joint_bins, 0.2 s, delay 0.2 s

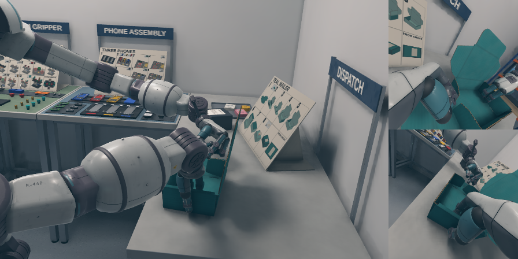R joints 70 40 -61 90 81 -61 -39, 727 -104 877, 5 -2 -100, 25 97 0, 15, tips 21 43 151, 31 78 154, 6 79 153. L joints 68 43 -60 70 128 -47 -8, 791 151 915, -31 -81 -50, -94 34 2, 0, tips 29 -54 100, 26 -59 153, 8 -54 93. Torso joints 515. Base. Camera 705 -994 1447, 2 93 -36, 100 -1 4

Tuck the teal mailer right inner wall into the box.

128 128 128 128 128 128 128 2 128 127 129 128 128 128 128 127 128 128 128 128 128 128 128 128 0 128 128 128 128 128 128 128 128 128 128 128 128 128
